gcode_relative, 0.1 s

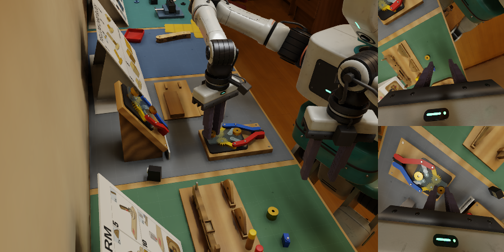R 365 -229 57, 0 0 -100, 100 5 0, 24. L 334 97 158, 0 0 -100, -78 62 0, 50. Base. Camera 883 331 700, -47 -61 -64, -81 58 5

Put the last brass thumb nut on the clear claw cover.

T1 G91 G1 X0.0 Y0.0 Z0.5 A0.0 B0.0 C0.0 S37.5
